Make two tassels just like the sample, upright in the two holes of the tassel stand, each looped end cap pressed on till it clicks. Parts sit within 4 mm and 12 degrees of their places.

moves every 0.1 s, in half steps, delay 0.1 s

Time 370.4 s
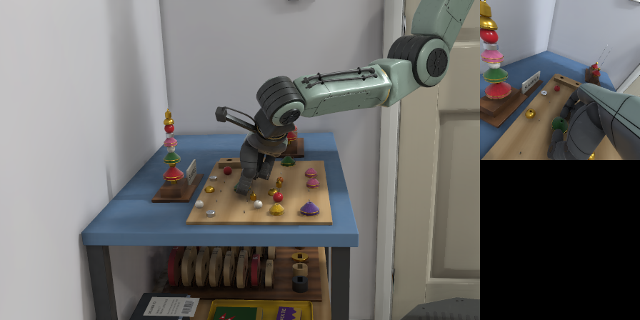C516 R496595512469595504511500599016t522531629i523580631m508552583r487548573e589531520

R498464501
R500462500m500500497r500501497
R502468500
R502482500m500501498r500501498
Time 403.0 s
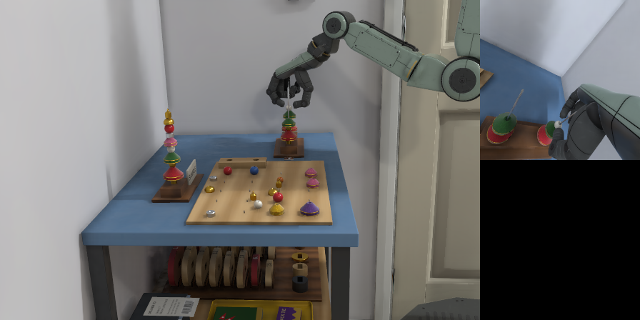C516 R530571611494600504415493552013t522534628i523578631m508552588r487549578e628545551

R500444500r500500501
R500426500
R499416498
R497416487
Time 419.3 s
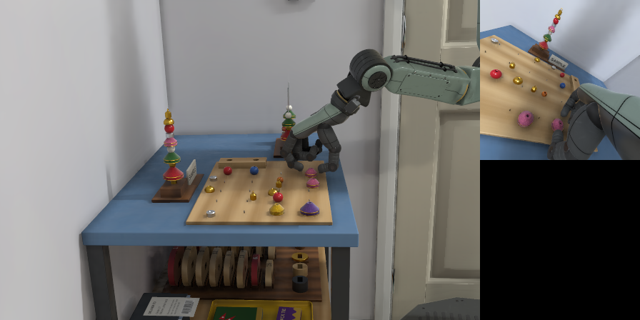C516 R535594532500600500410500544019t522530629i523583630m508552590r487548579e646545550

hold
hold
Rt500502500i500498500
Rt500505500i500495500
hold
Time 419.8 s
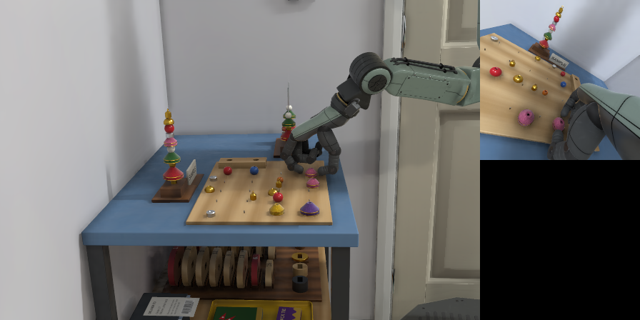C516 R535595532500600500410499544018t522530629i523582630m508552590r487548579e646545550

Ri500495500
Ri500495500
Rt500501500i501495500
Rt500498500i500499500
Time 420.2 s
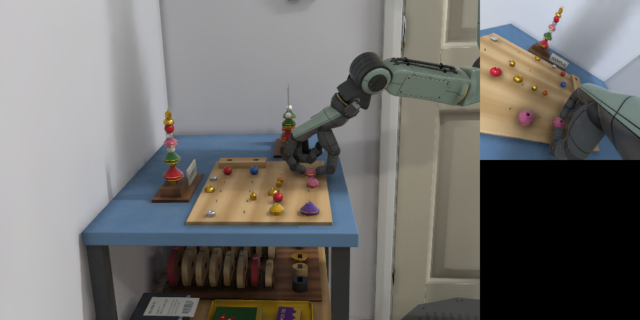C516 R535595532499600500410499544011t522535629i523576631m508552590r487548579e646545550

Rt500501499i500498499m500500498r500500499
Rt501502498m500499496r500500496
Rt501504499i501496499
Rm500500496r500500496
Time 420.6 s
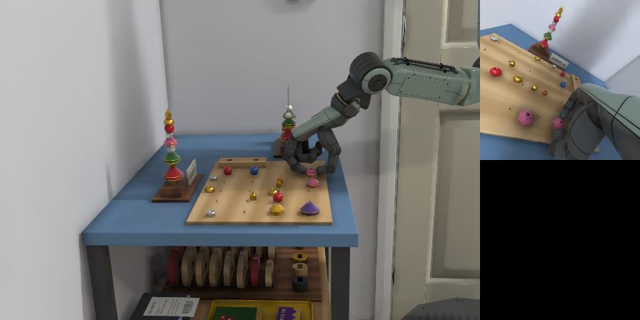C516 R535595532499600500410499544010t522534628i524575631m508552588r487548578e646545550

R500494500t500504499i501495498m500500496r500500497
R500488500m500500496r500500497
R500474500m500500496r500501497
R502464500
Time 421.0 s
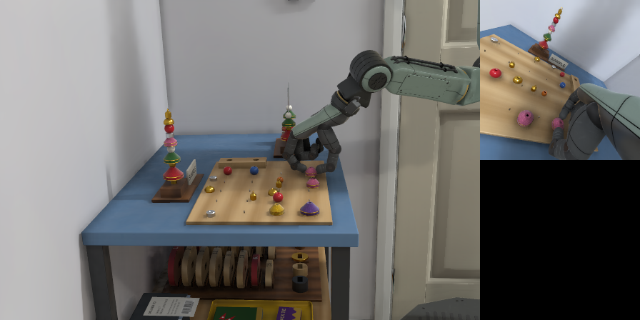C516 R535594532499600500410499544010t522535629i524575631m508552582r487548573e646545550

R502462500m500500497r500501497
R500466500
R500480500m500501498r500501498
R500494500
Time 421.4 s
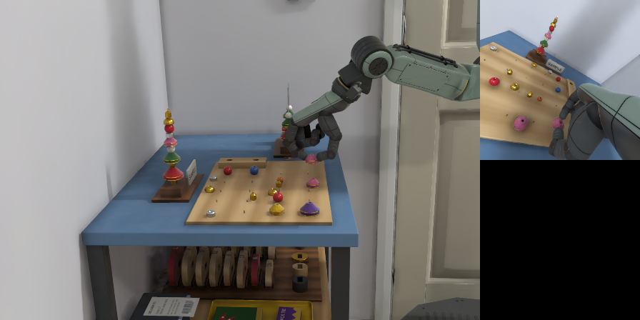C516 R536587532499600500410499544010t522535629i524575631m508552579r487549570e645545550

Rm500502498r500502499
hold
R500500502
R499490512
R499478527
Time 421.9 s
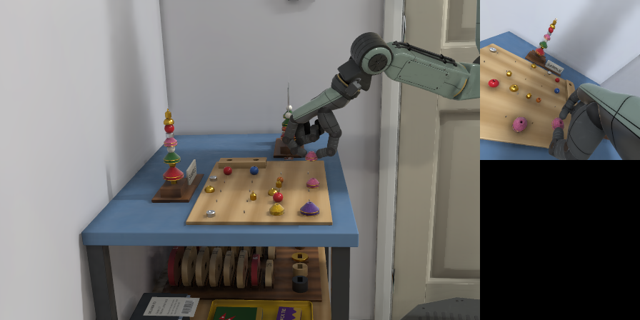C516 R536585532499600500410499544011t522535629i524575631m508554576r487551568e645545550

R498460549
R497446567
R497436576
R497432578
